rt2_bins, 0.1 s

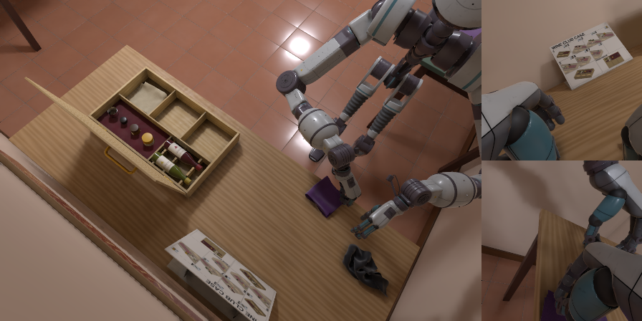R 655 84 859, 2 4 -100, 43 90 5, 0, tips 22 56 149, 30 69 153, 6 69 152. L 760 191 929, 28 -21 -93, -94 10 -31, 70, tips 21 -13 153, 30 -103 155, 5 -103 155. Base. Camera 1336 -141 2197, -37 -17 -91, -58 81 8

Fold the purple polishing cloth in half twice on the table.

0 134 126 130 128 128 128 249 127 119 130 128 133 130 128 131 129 128 128 128 128 128 128 105 128 128 128 128 128 128 128 128 128 128 128 128
